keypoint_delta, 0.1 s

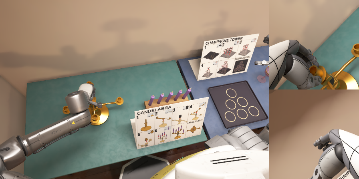R 596 564 493, -86 11 49, 44 -30 85, 104, tips 9 -10 133, 25 112 135, 7 113 135, -11 113 131. L -167 867 377, -1 100 -2, 0 -2 -100, 22, tips 16 -32 134, 25 -70 135, 6 -70 135, -11 -43 65. Base. Camera 1123, 6 89 45, 100 -7 0

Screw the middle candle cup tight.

R500500501 L498500500494500518512499485t501490497i500502500m500505498r500499498 B500500500
